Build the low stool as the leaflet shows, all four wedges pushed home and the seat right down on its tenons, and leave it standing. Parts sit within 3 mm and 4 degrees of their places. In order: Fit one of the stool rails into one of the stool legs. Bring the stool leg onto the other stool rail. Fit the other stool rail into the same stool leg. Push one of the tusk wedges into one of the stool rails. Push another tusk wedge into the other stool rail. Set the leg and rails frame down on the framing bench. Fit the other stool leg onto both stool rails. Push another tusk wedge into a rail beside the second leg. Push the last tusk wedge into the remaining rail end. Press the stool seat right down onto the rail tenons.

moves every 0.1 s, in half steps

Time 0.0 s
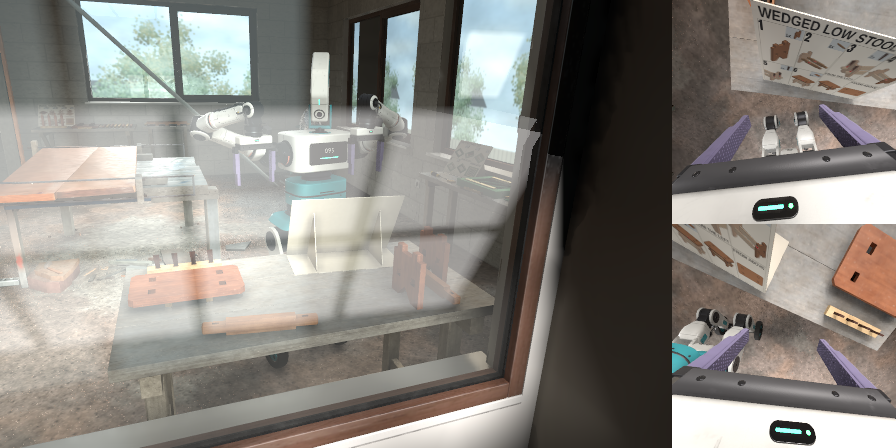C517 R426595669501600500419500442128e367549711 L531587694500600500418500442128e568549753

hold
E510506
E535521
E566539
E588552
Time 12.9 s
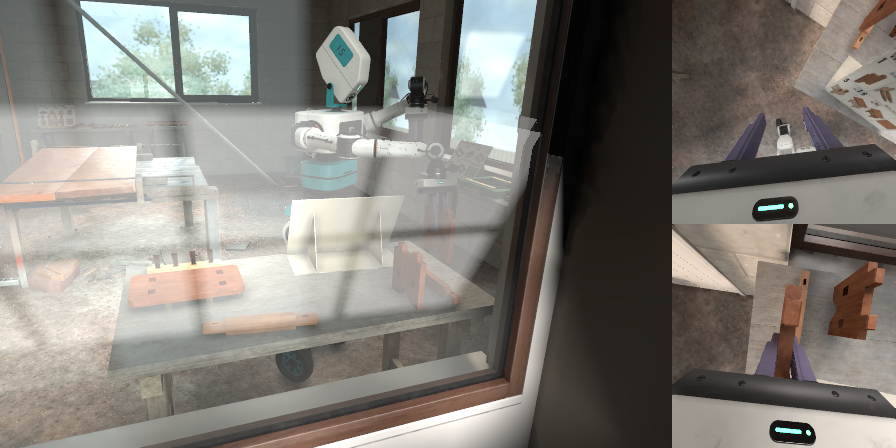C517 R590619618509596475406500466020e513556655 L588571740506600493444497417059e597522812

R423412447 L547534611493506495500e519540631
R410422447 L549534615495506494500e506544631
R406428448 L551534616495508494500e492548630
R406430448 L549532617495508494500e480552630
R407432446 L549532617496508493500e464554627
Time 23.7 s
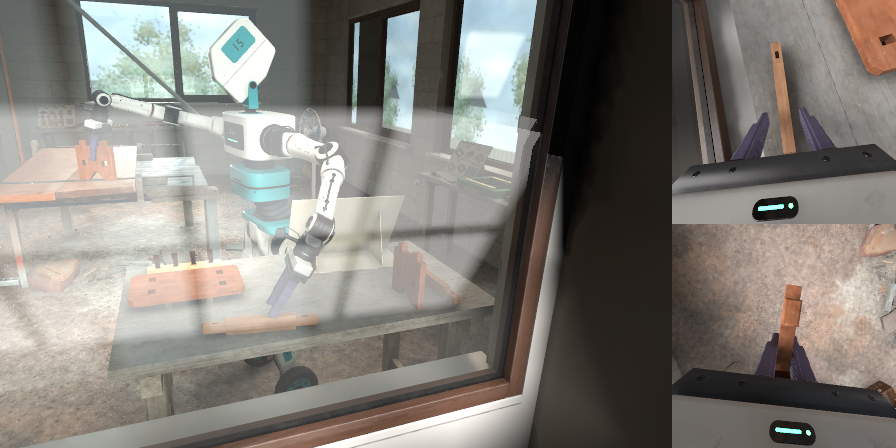C517 R238589743474596503512500599020e313544786 L458652530451587490479500598056e498559602

Le496490498
L500500500
hold
Re501500498 Le495494496
hold
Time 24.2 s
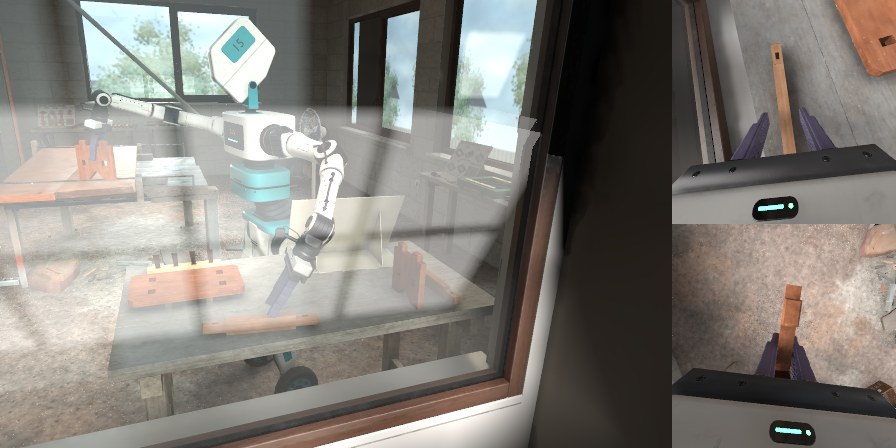C517 R238589743474596503512500599020e313544786 L458651529451586489479500598056e497557602

hold
Re501500498 Le495494498
hold
hold
hold
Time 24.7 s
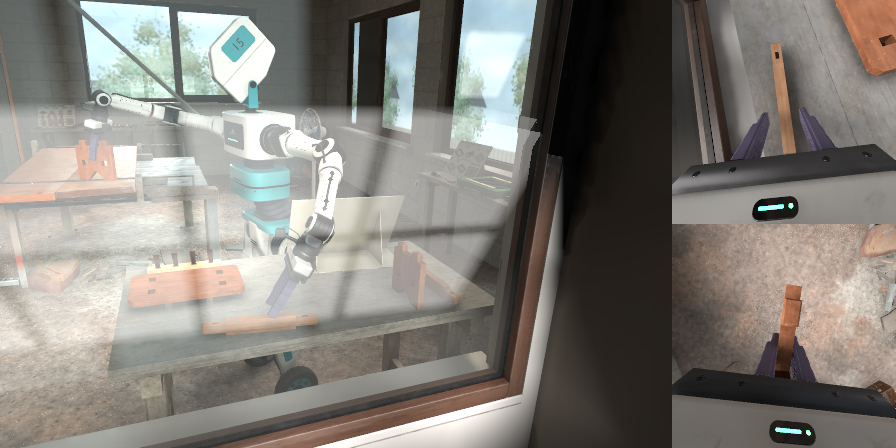C517 R238589743474596503512500599020e313544786 L458651529451586489479500598056e497556601

hold
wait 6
L500504500
L494522499e488508492
L486542498
L482552496e472528485
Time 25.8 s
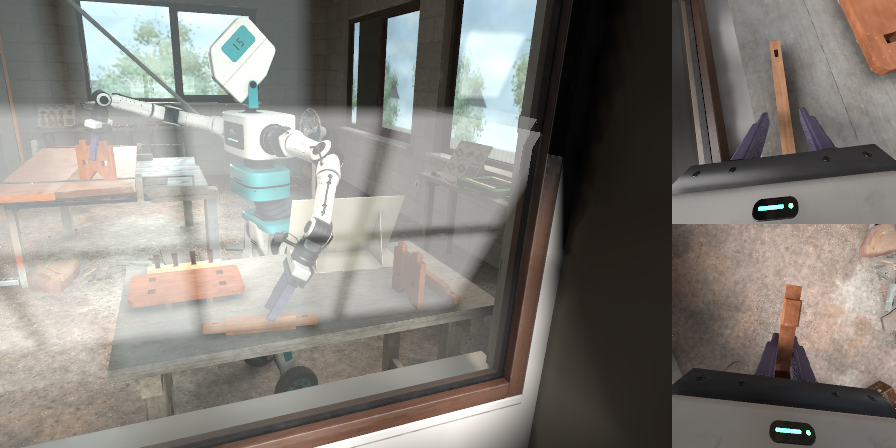C517 R238589744474596503512500599020e313544786 L457656529451586490479500598056e494558599

L482550496e473532488
L489536499e484524493
Re502498501 L496518500e506526507
hold
hold
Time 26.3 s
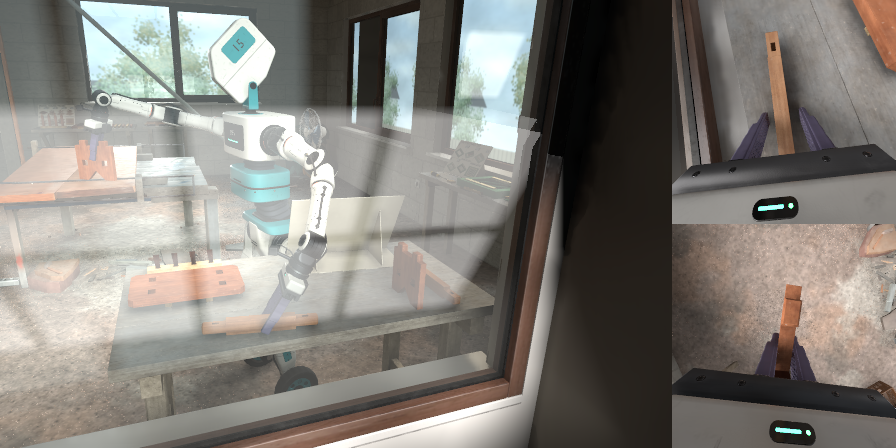C517 R238589743474596503512500599020e313544786 L453664529451586490479500598056e491564598

L503500497
L501500498
hold
L500500500500500500460
L500500500500500500460
L500500500500500500460
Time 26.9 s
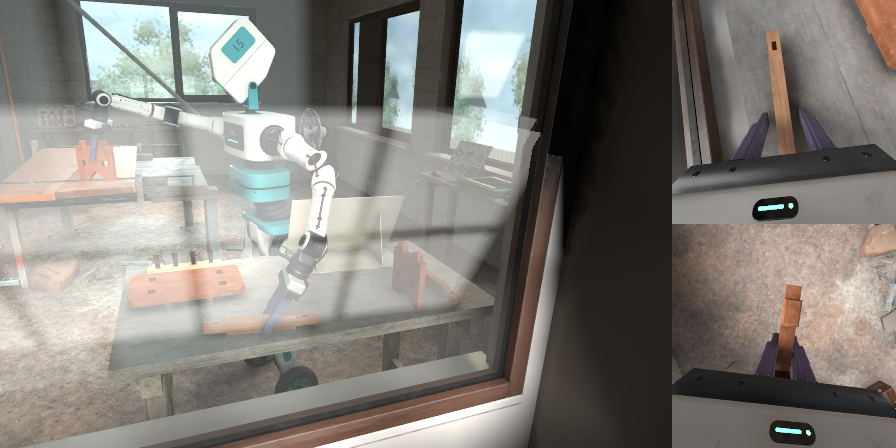C517 R238589743474596503512500599020e313544786 L454664529451586489479500598056e491565598

hold
hold
L502500501500500500463
hold
hold
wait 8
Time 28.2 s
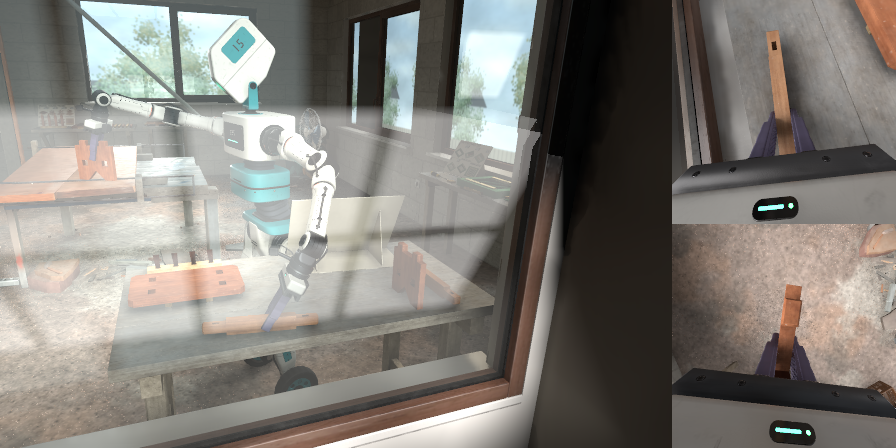C517 R238589743474596503512500599020e313544786 L454664529451586489479500598024e491565598

L499472502
L489442506500502500500
L456426524499508497500
L422426546499516497500
L404426555499518497500
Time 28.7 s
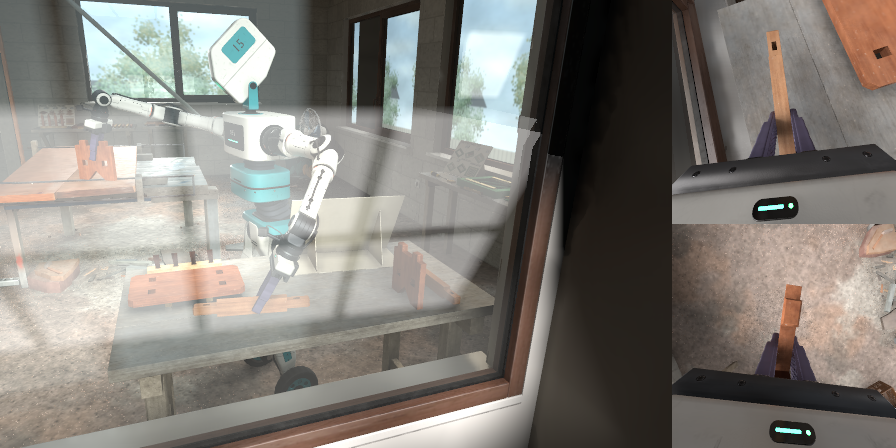C517 R238589743474596503512500599020e313544786 L445650534452587491485501599024e495551600

L398428559502520496500
L396432560502522496500
L396434560501520498500
L393434561503520499500
L392434563503520499500e488524488
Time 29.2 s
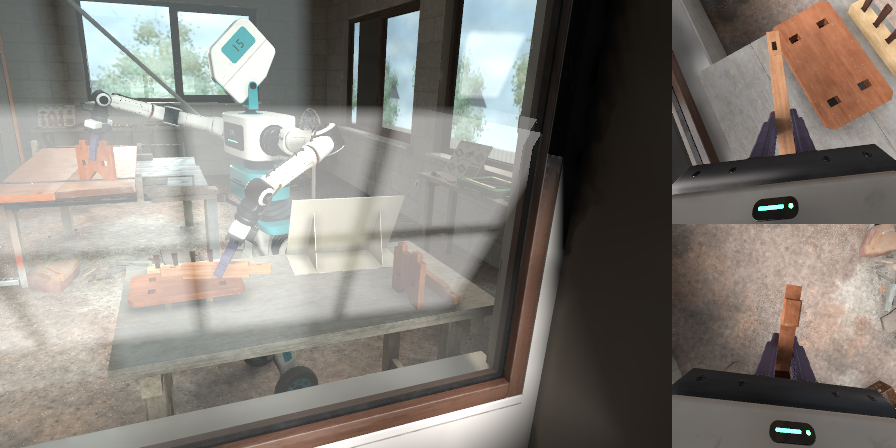C517 R238589743474596503512500599020e313544786 L416632550455589501504501600024e495545601

L395436562500520500500
L400436560500520500500
L405436554502518501500
L407436550502516501500
L405436554500518500500
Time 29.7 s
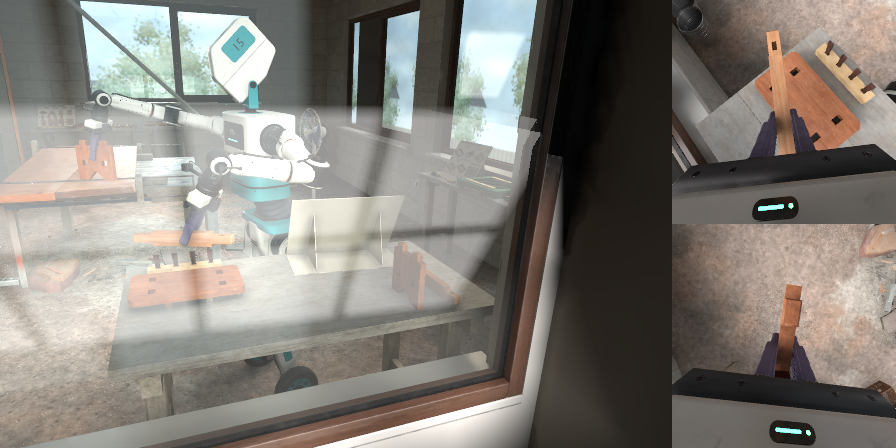C517 R239589743474596503512500599020e313544786 L390614566457590509521500598024e482571595

L403436555500520500500
L417446548500516500500
L440460534500512500500
L469476521
L490490508501502503500
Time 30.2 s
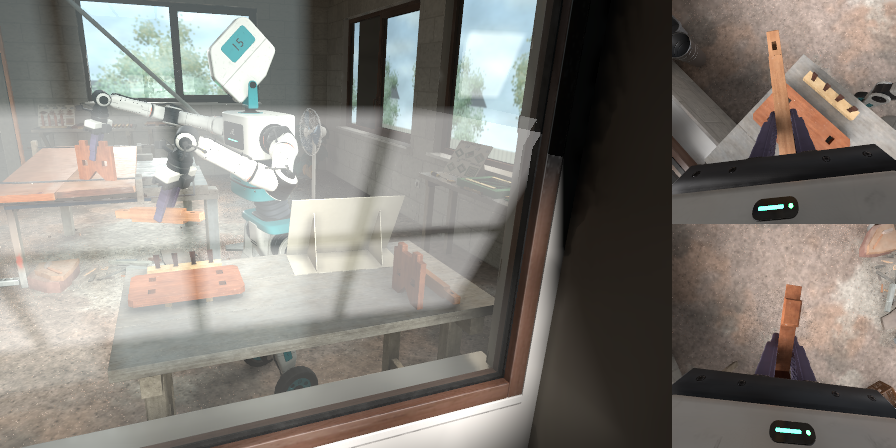C517 R238589743474596503512500599020e313544786 L371602577460591514533500594024e459577591

hold
hold
hold
L500498500 B497500504
B489500516
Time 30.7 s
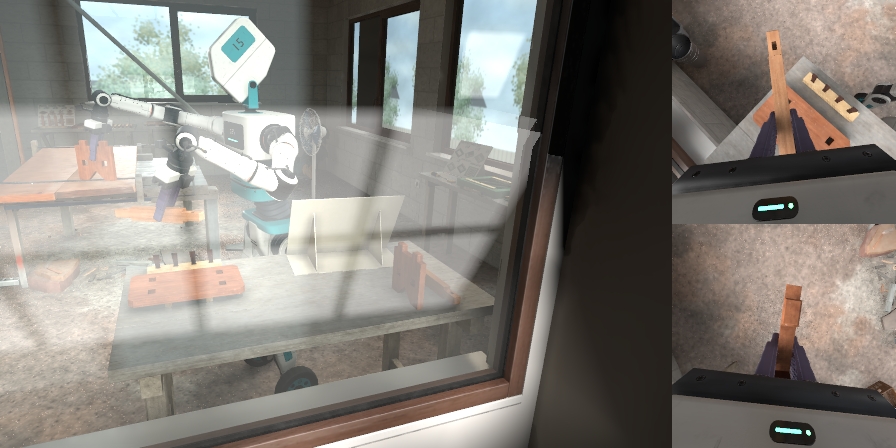C517 R238589743474596503511500599020e313544786 L371602577459590514533500594024e460577592

B479499531
R505494498 L507496499 B470499545
R504494497 B463498556
L504498500 B457498565
R503496499 B453497570
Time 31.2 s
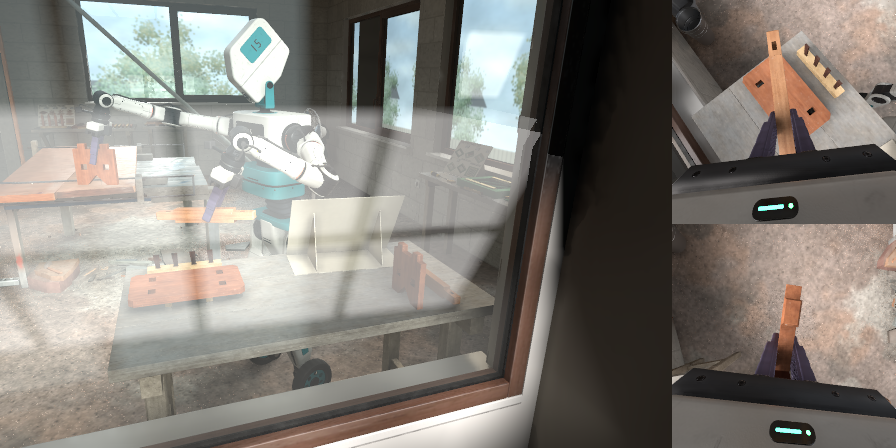C517 R251589718474597498493500600020e317544774 L412602579457590507516500599024e497577610

B452497571
R502496501 L502498501 B454497569
B458497563
B464498555
B472499543
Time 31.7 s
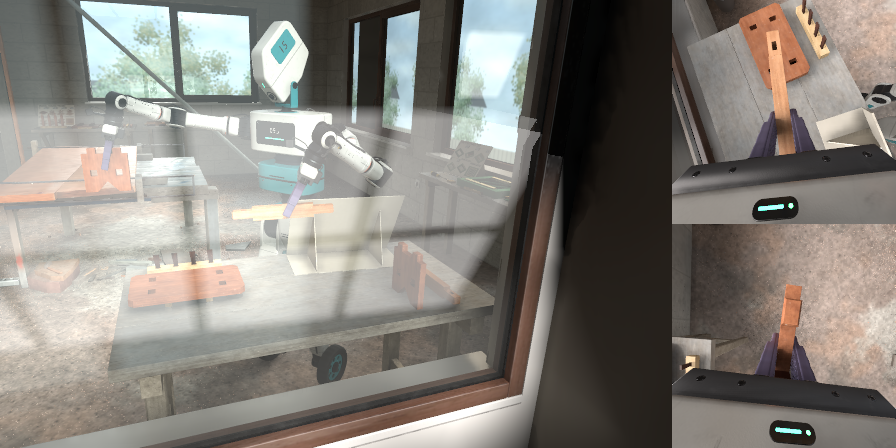C517 R277589690475596492469500595020e326544760 L467602595457590496491500600024e541577645

R498500501 L497500500 B481499529
L494500499 B491499514
R495502504 L492500499 B500500507
L496500498 B505500511
B507500522
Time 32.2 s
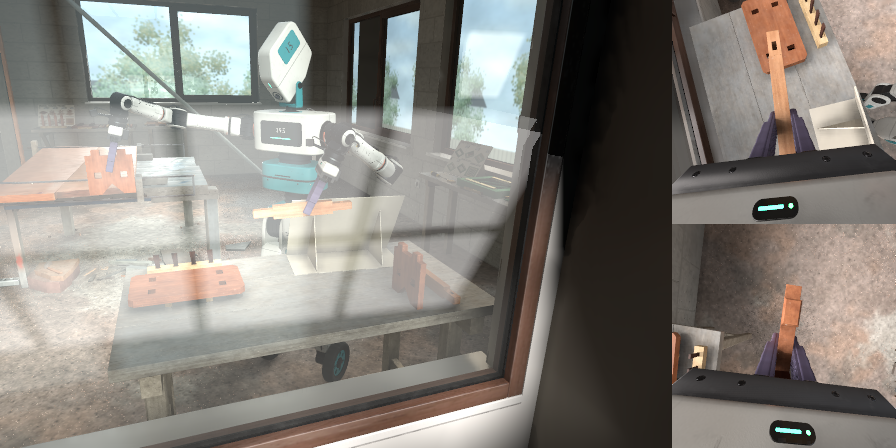C517 R283589682476596490462500593020e327544755 L479602599458590493484500599024e550577655

R504496495 B509501533
B512501542
L504500499 B515501551
B517501559
R502498499 B519501566
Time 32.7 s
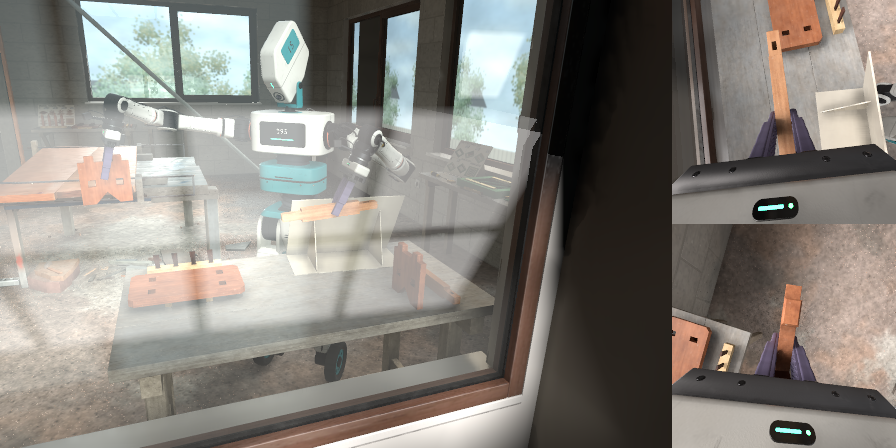C517 R295589645478596486447500585020e327544725 L503602598459590486467500595024e563577665

B521501571
B522501575
R502498499 B523502578
L503500501 B524502579
L502500501 B524502578
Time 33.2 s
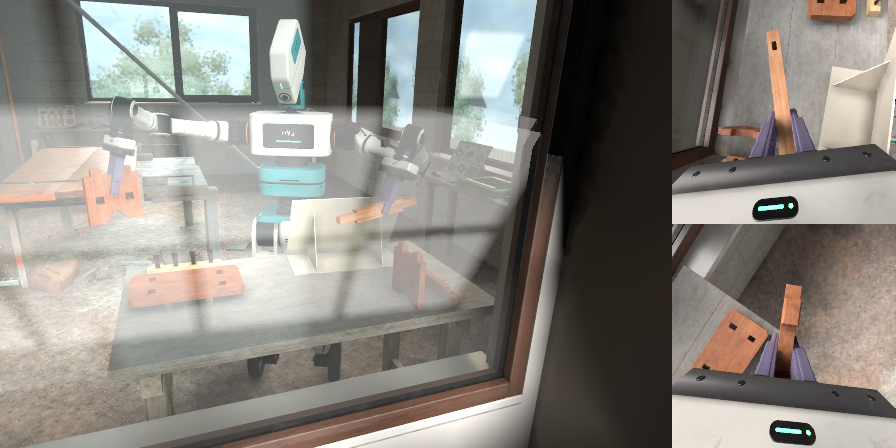C517 R330589591483596480425500566020e338544676 L542602605465590474442500581024e581577686

B523502577
B521502574
B520501569
B519501563
B517501556
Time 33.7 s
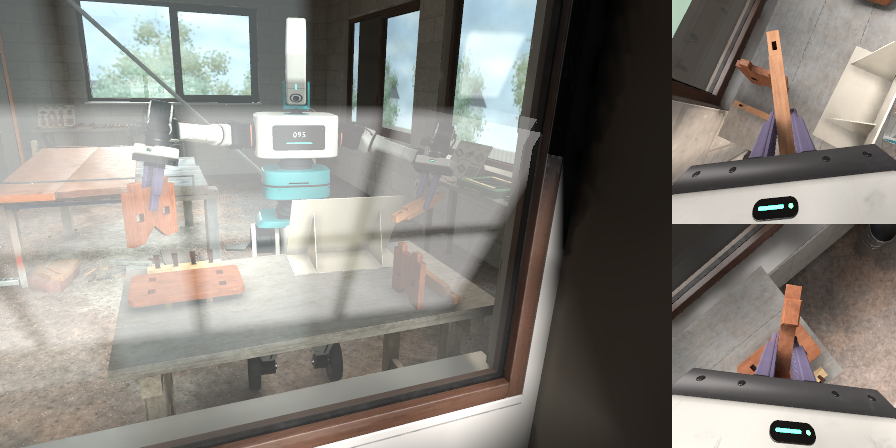C517 R376589551488596476410500544020e360544635 L576602621473590466422500563024e592577710

R498498502 B514501548
B511500539
L498498500 B508500530
R496498501 B506500519
L498498500 B503500509
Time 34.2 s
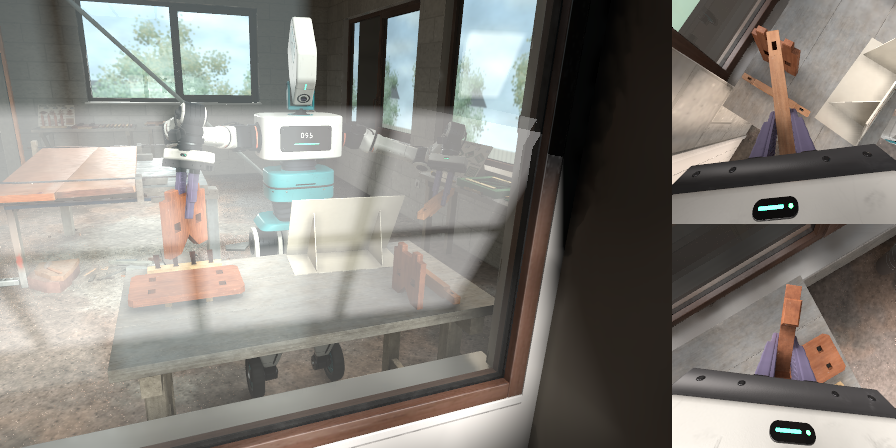C517 R402589536492596475405500531020e375544617 L591602633478590463414500551024e594577723

R496498501 L498498500
hold
hold
hold
hold
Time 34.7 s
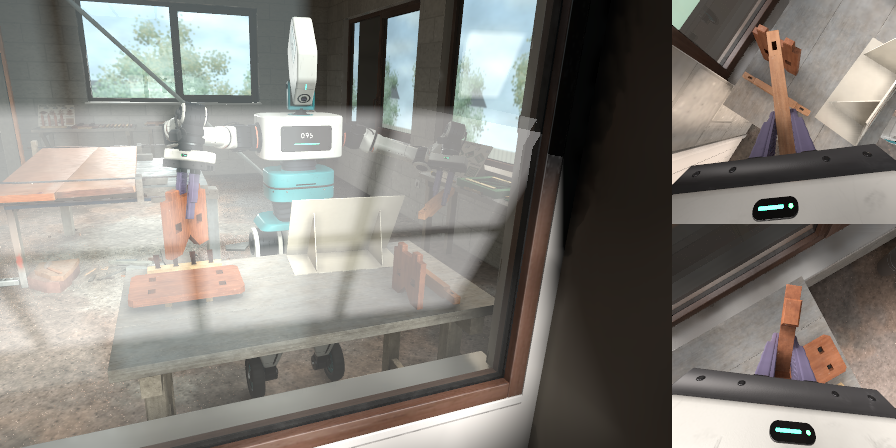C517 R402589535492596475405500531020e375544617 L591602633478590463414500551024e594577723

Le504486507
Le510468517
Le513458522
Le511460521
Le508462518
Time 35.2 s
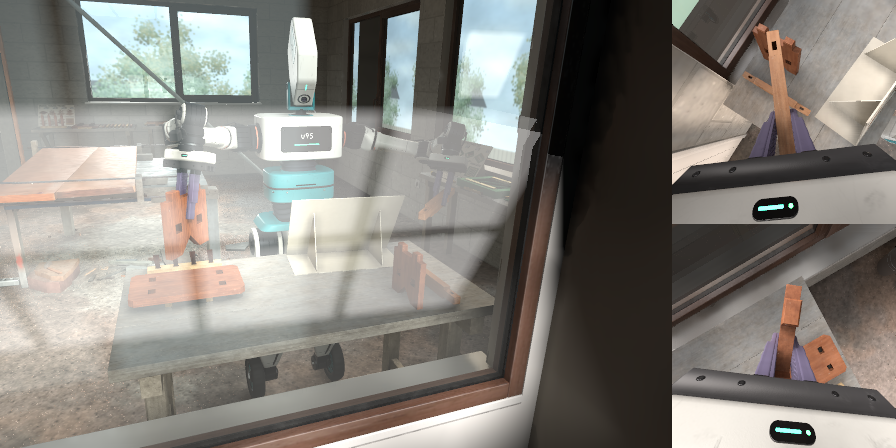C517 R402589535492596475405500531020e375544617 L591602633478590463414500551024e597569727

Le507464516
Le505466514
Le504468511
Le503468507
Le503470507
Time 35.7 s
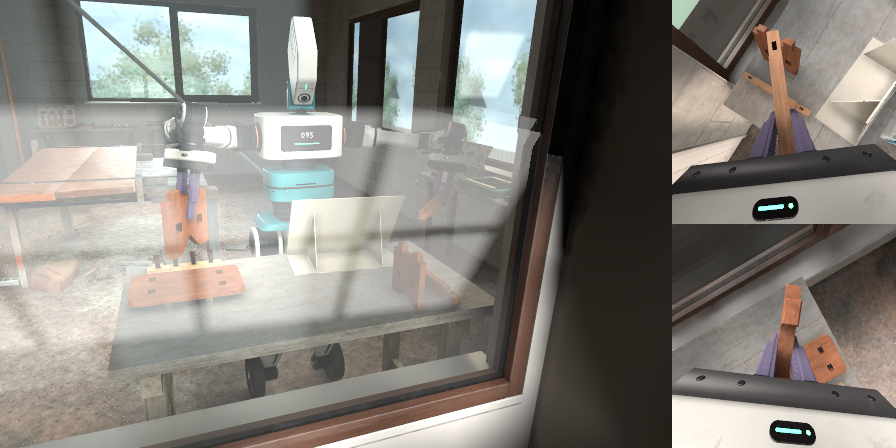C517 R402589535492596475405500531020e375544617 L591602633478590463414500551024e598560730

Le503472507
Le503474507
Re500498502 Le501474506
Le499472506
Le499474504
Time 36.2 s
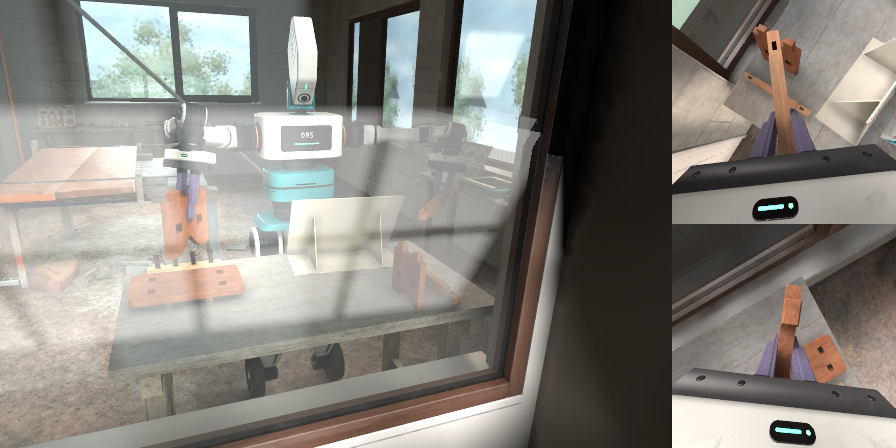C517 R402589535492596475405500531020e375544617 L591602633478590463414500551024e598553732

Le500474500
Le498480501
hold
hold
hold
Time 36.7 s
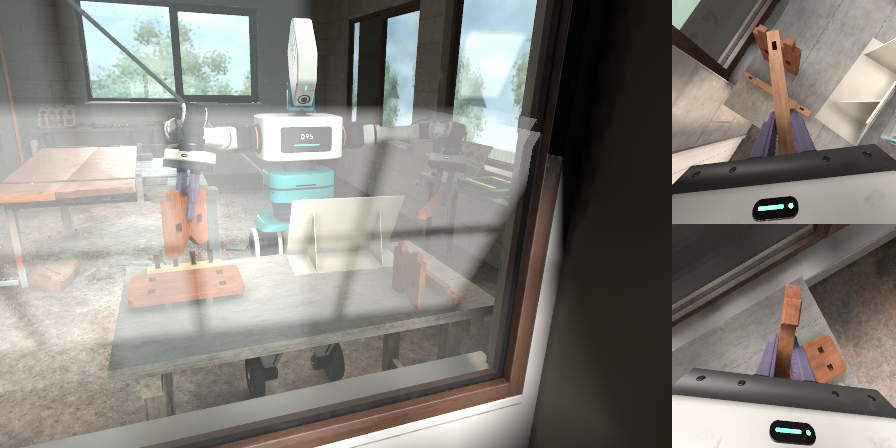C517 R402589535492596475405500531020e375544617 L591602633478590463414500551024e598549732

hold
hold
R517516514500492500500 L478512491
R538534530502484500500 L454526479500504500500
R562556541502474500500 L428540466500510500500
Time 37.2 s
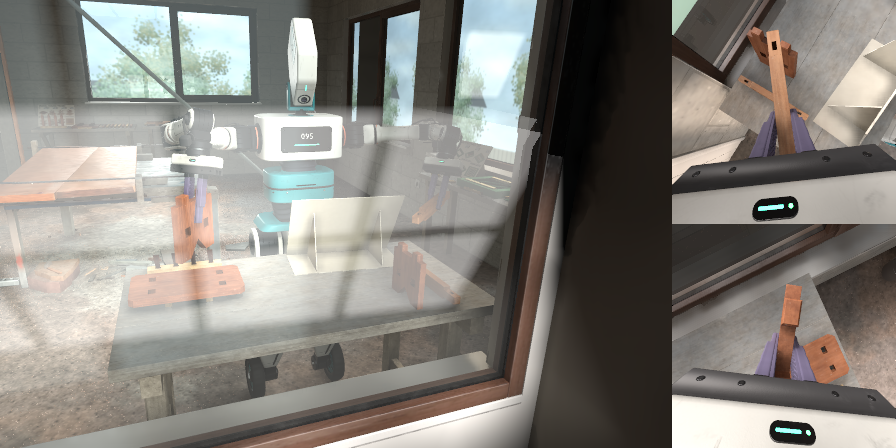C517 R408594539494596474403500523020e373546618 L585606630477590463415500553024e598549730

R578572551502466499500 L410550456500516502500
R589582560502462499500 L400556454500522502500e494504437
R592582565502462499500 L396556455498524501500e490504430
R593582565502462499500 L392558454498526501500e485512425
R591582567502462499500e510526494 L392560454497526503500e480522419
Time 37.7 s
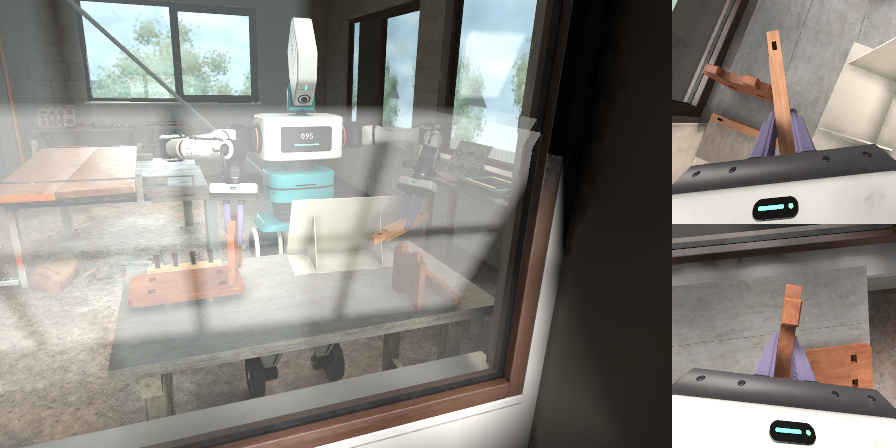C517 R432617556503597475401500487020e370555618 L556622617469590469429499570024e596551712

R591582567500460498500e516524492 L393558450497526503500e473526415
R590580564498462500500e523528489 L397556449495524503500e466528416
R582576561498466500500e528530486 L397558447495522503500e456532416
R572568552500470498500 L400558444495520503500e450536416
R549554534500478498500 L401554442497518503500e440540416
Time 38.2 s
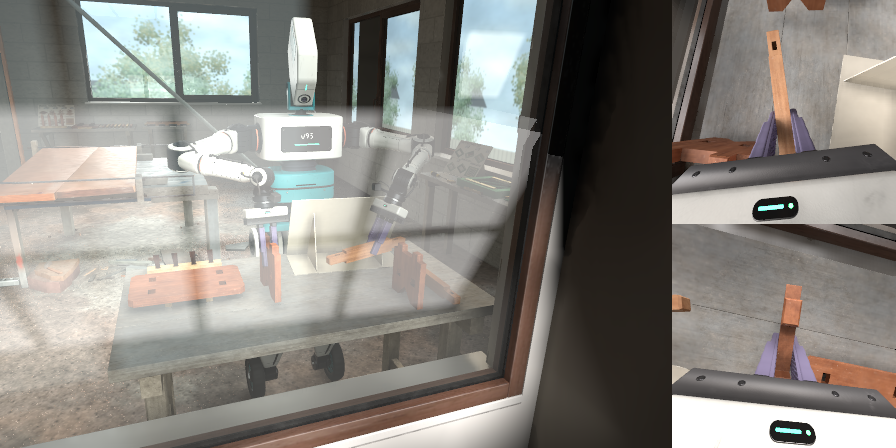C517 R455638572512596476410500456020e377562615 L528638602460588475446499584024e585560689

R524542518 L402552438495514503500e431540418
R509530506500496500500 L406552439496512501500e425542427
R502518500 L413546442496510501500e421540436
R500506500 L431532455498506501500e433528453
R498502500 L452518470498502501500e454516471
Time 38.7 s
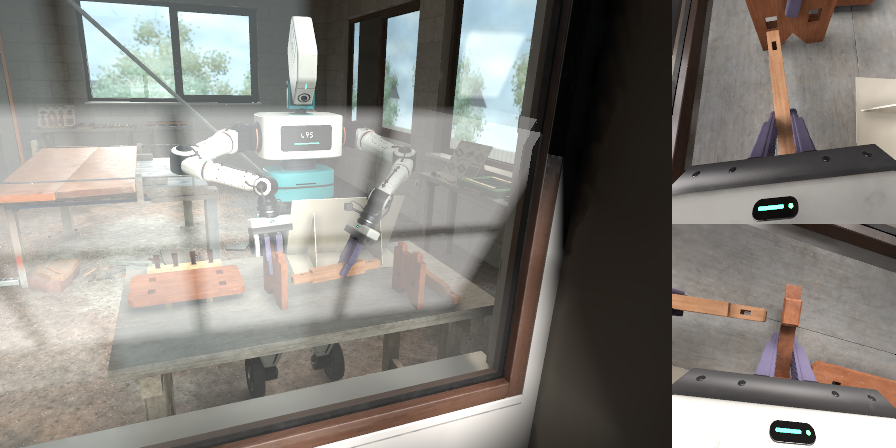C517 R456644573512596477411500454020e379565615 L505650588456587478454499589024e565570670

L474506481e475508484
L488500491e489502493
R500498500 L495500497
hold
hold
L500498500
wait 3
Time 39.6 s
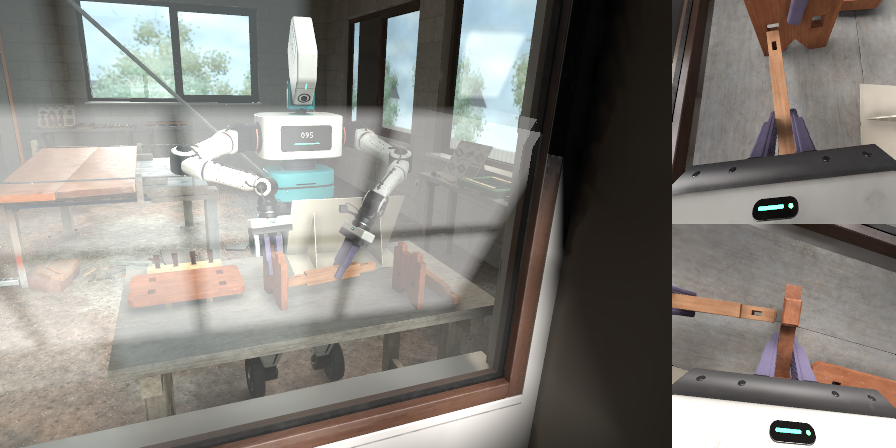C517 R456644573512596477411500454020e379565615 L502651586456587477454500589024e561571667

L494500499
L486500497500500502500
L483500494
L483498492
L478498489
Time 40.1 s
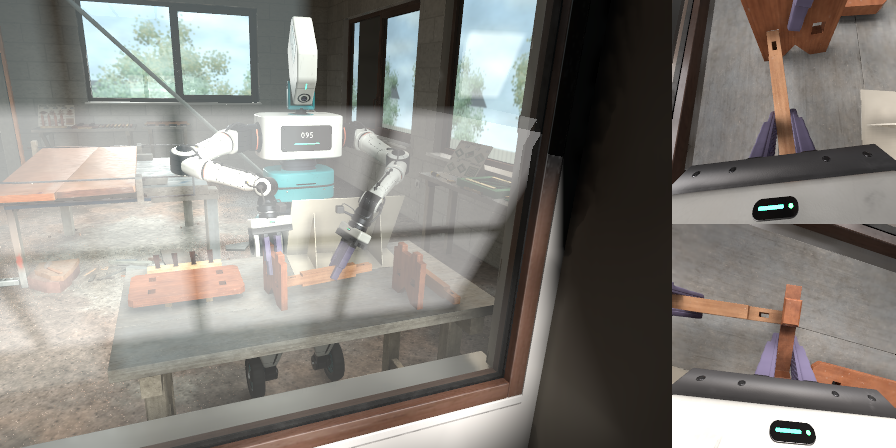C517 R456644573512596477411500454020e379565615 L498651584455586477454500589024e559572666

L470500487
L461500483
L456498479
L459498480
L467500484
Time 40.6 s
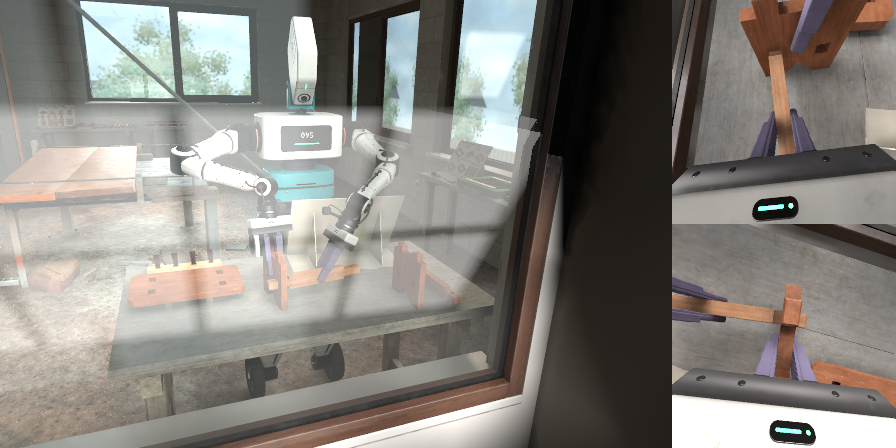C517 R456644573512596477411500454020e379565615 L488651579455586477454500589024e549573661

L476500488
L481498492
hold
hold
hold
L496500499500500500532
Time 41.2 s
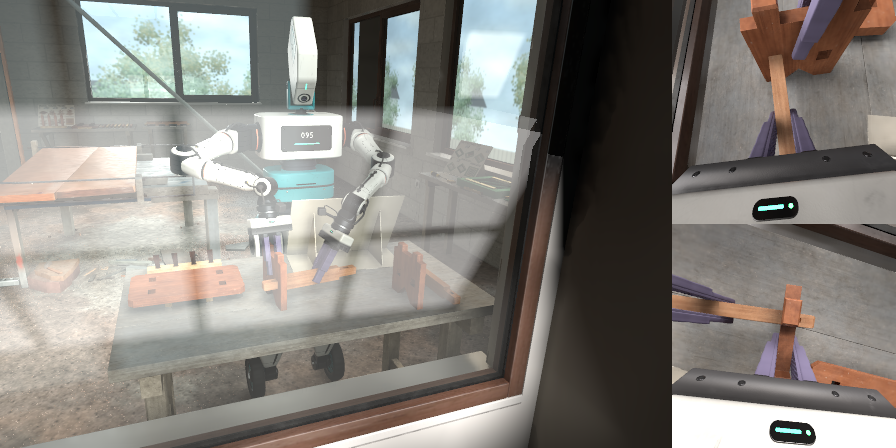C517 R456644573512596476411500454020e379565615 L485651578455586477454500589024e544574660

hold
hold
hold
hold
R500498500500500498500
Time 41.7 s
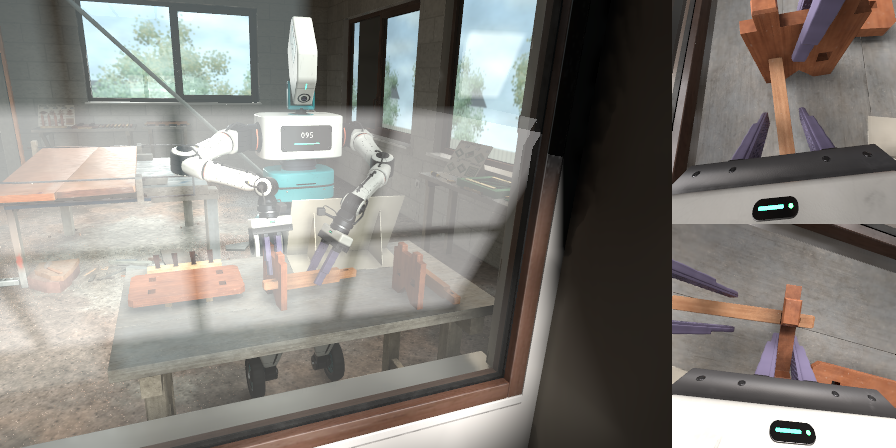C517 R456644573512596476411499454020e379565615 L485651578455586477454500589056e544574660

L505486503e511484498
L513462507
L532438512502494499500
L555426519509482498500
L578426525515466495500e565432521
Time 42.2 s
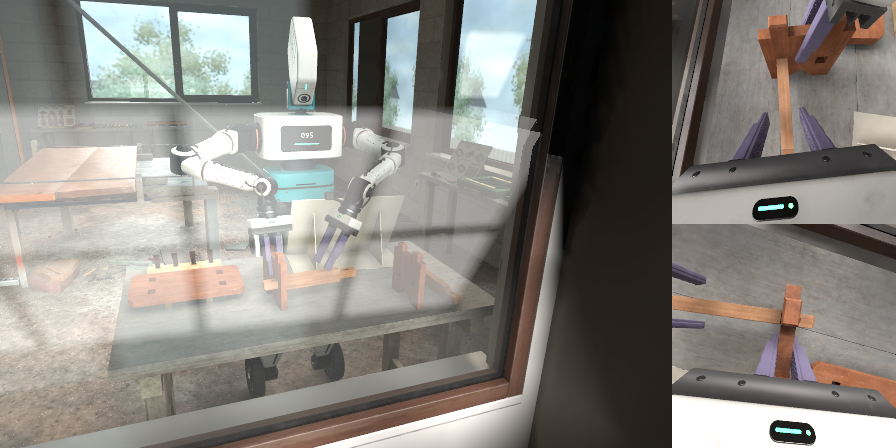C517 R456644573512596476411500454020e379565615 L494637581459588476445497584056e553565662

Re498496500 L600434530520450492500e561426527
Re498504501 L614442531523442491500e558428532
L620446532523438491500
L624452531518440492500
L627460530514446491500e545454544
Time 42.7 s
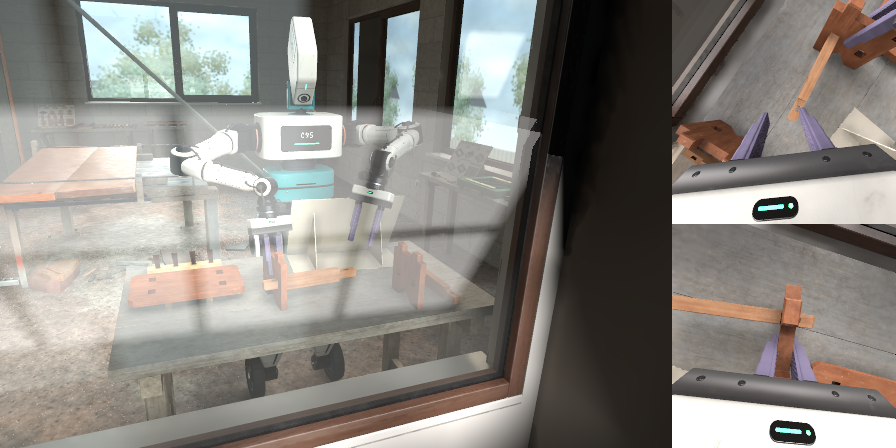C517 R456644573512596476411500454020e379566615 L525622589479595475410491542056e569547672

L629466528510454492500e541462545
L628470524508462494500e539474544
L628480522505470495500e537490542
L629490518503478497500e534498539
L624514523503480497500e532510538
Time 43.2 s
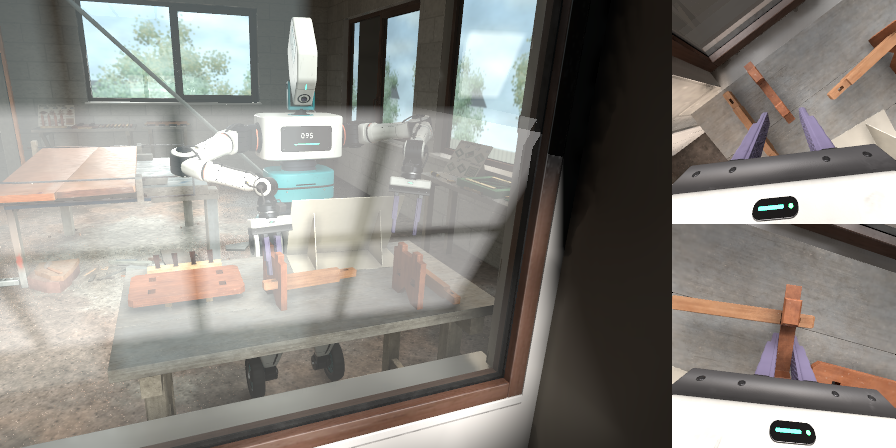C517 R456644573512596476411500454020e379566615 L560617595491596475401494513056e580541684

L618536530503476497500e531516536
L599566540503470495500e530522540
L573590548501466494500e527526535
L545604552499464494500e522528530
L523606551497464493500e517528525
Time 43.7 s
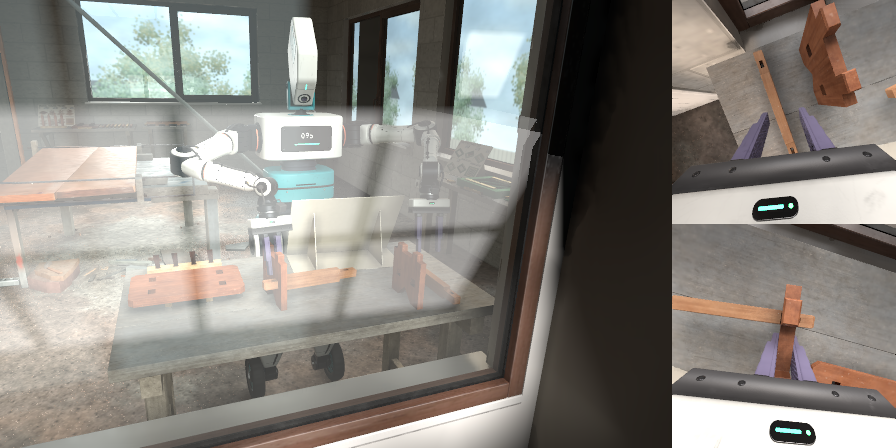C517 R456644573512596476411500454020e379566615 L581639607503597475402498482056e588548694

L508592543499470496500e509522514
L501564531499478498500e505520505
L500538518499486498500e501510502
L498520510e500504500
L499510504500498500500
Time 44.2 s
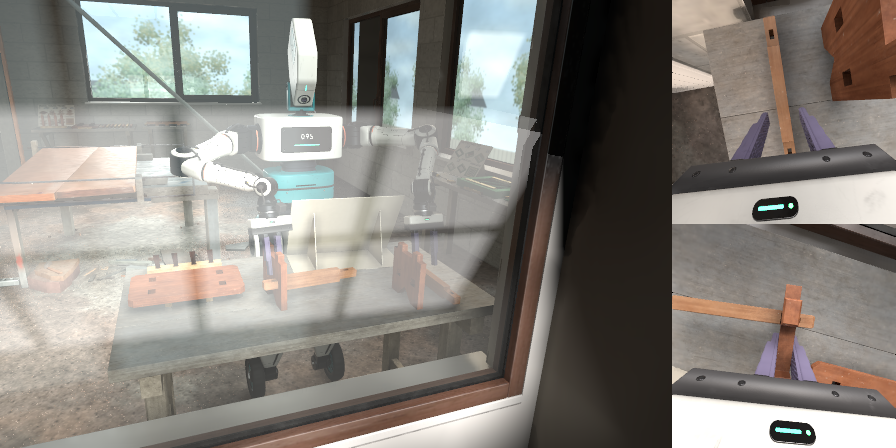C517 R456644573512596476411500454020e379567615 L581652613509596475405500468056e589552696

L500504500500498500500
hold
L500500502
hold
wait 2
R500498502500500498500
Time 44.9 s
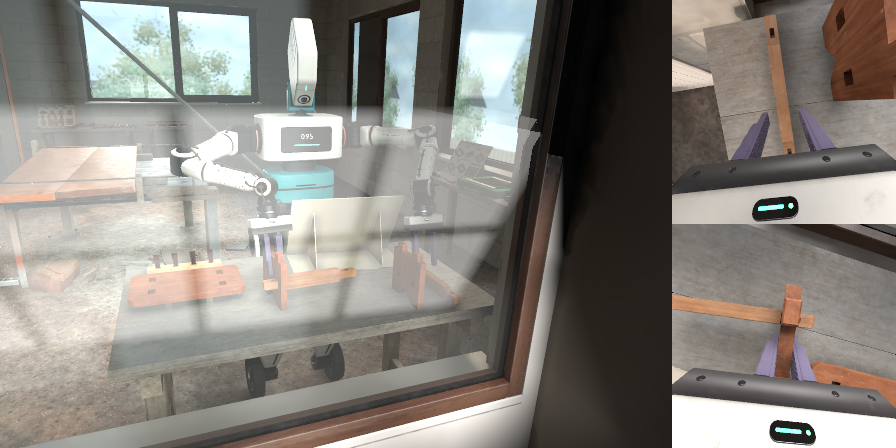C517 R456644573512596476411500454020e379566615 L581652613509596475406500467056e589552696

hold
L499500498
R502498500
hold
hold
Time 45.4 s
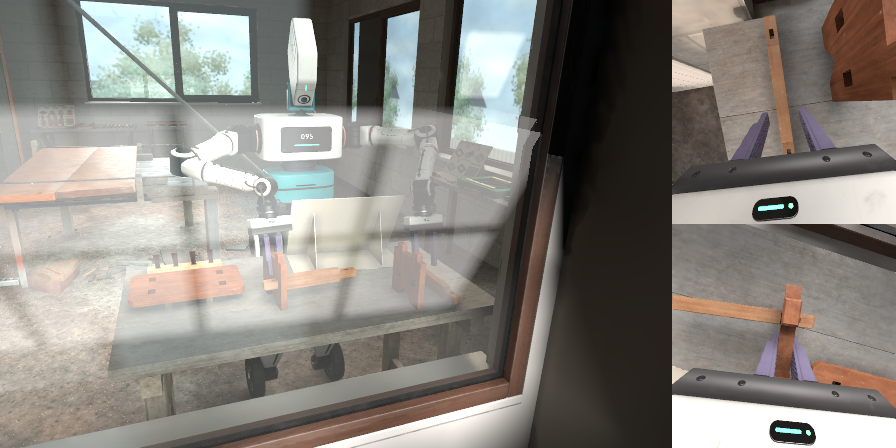C517 R456644573512596476411500454020e379567615 L581652613509596475406500467056e589552695

hold
L500522498
L501544494
L504554491
L504550491
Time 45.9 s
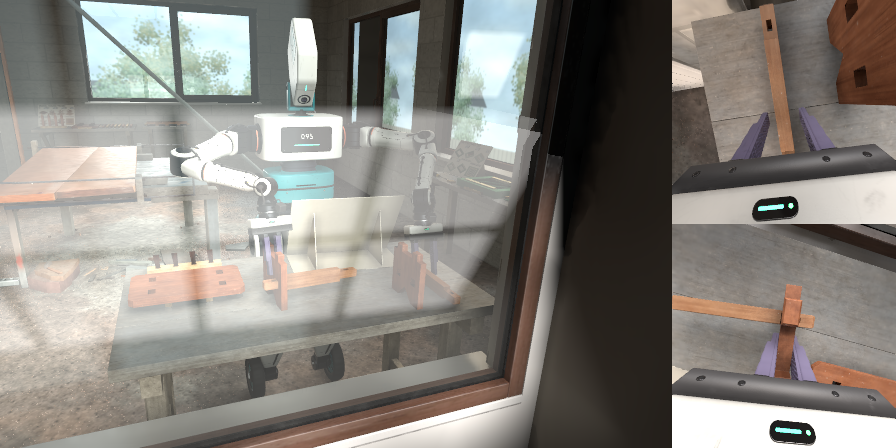C517 R456644573512596476411500454020e379567615 L581662612509597476406500467056e588557693

L501534494
L501516496
L500504498
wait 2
L500500500500500500460
L500500500500500500460
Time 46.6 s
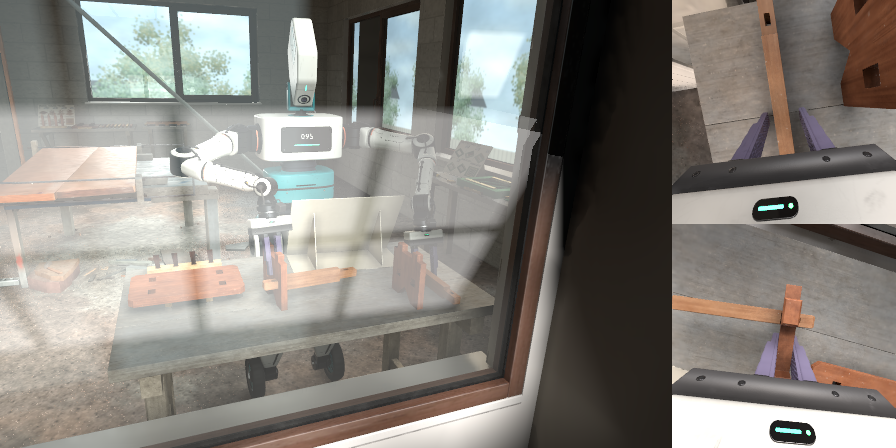C517 R456644573513596476411500454020e379567615 L582665611509596475406500467056e587560691

L500500502500500500460
L500500502500500500460
L500500500500500500476
hold
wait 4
L500470500
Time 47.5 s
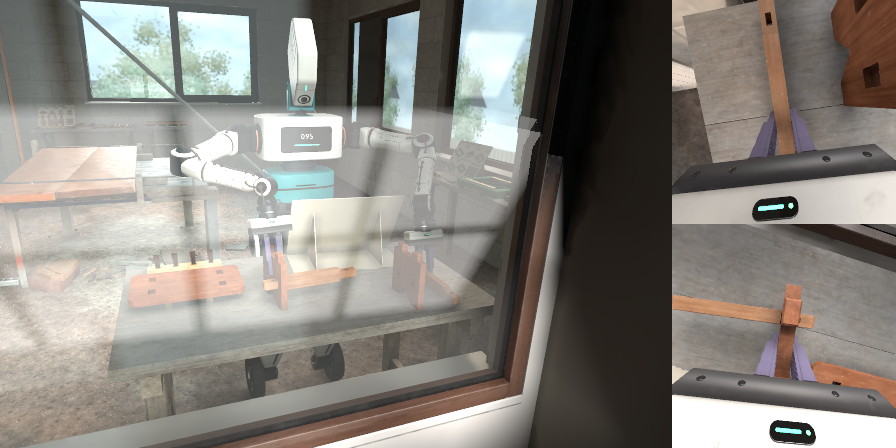C517 R456644573513596476411500454020e379567615 L582665611509596475406500467024e587560691

L501438496e508464510
L500406484e504450507
L500386473e500446502
L498374465e493448494
L493372461502504500500e488452489
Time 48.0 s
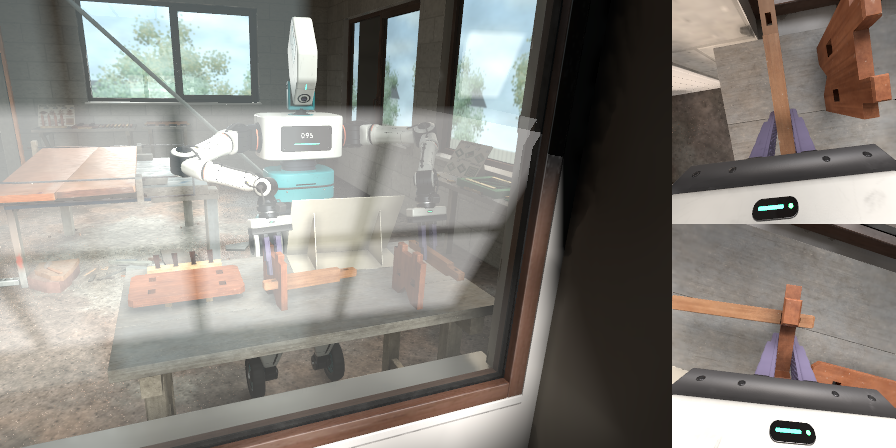C517 R456644573512596476411500454020e379566615 L582640606509596475406500467024e587548692

L470378462504520501500e482454481
L444390466504538499500
L415416478507560497500
L392442489506576499500
L381472499506582501500e476492472
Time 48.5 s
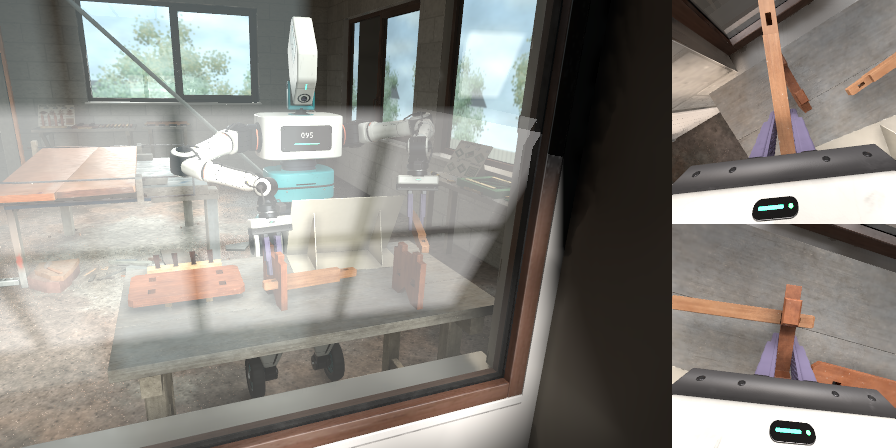C517 R456644573513596476411500454020e379566615 L563614599499598479401501510024e581539686

L377494506503582503500e478500472
L376520512499578504500e482514473
L377542516497568505500e484524474
L384564522497554505500e482532473
L394578524497544503500
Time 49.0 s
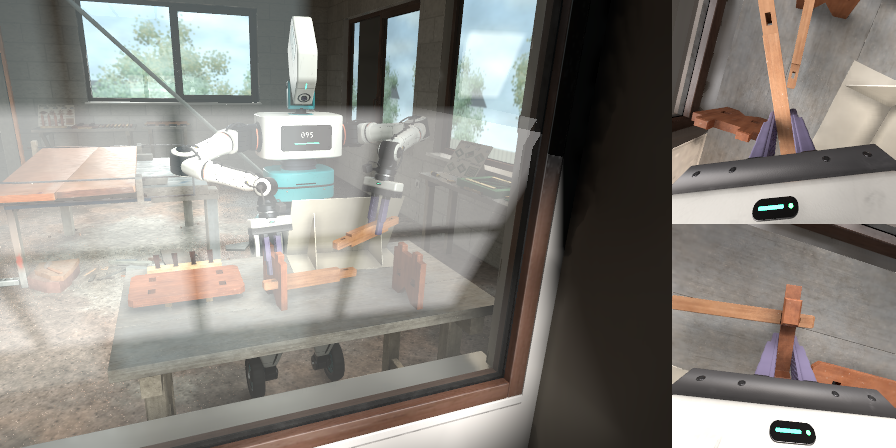C517 R456644573512596476411500454020e379566615 L530621602484598485429499570024e576543678

L403588528497534503500
L407590527495528505500
L411594528495524503500e473546473
L416588525497522503500e466542471
L429564512497516503500
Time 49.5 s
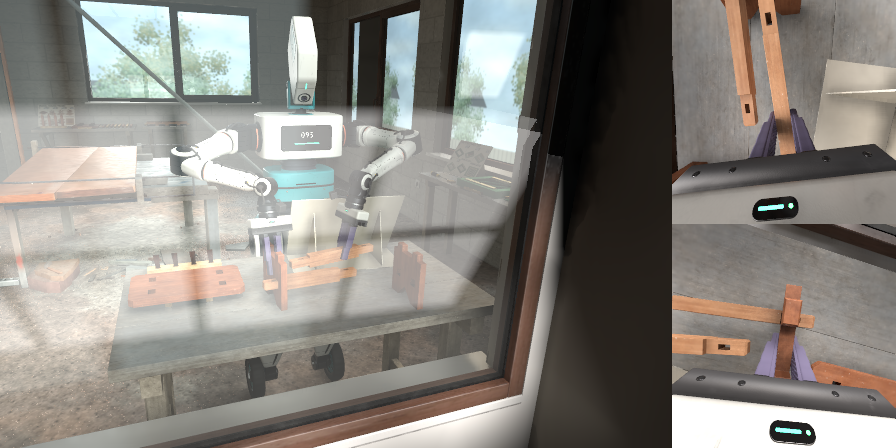C517 R456644573512596476411500454020e379566615 L505646610478597488451500587024e568555670

L447538500498508501500
L467514492
L483504494
L493498496
hold
